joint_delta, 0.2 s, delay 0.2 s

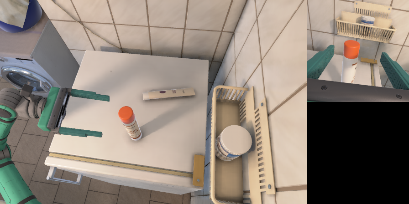R joints -56 88 40 115 -136 -58 -165, 469 -150 1493, 5 -98 -18, -100 -6 0, 108. Camera 268 -372 2056, 42 11 -90, 15 -99 -6

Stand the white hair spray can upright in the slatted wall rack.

R487452531514522465534505
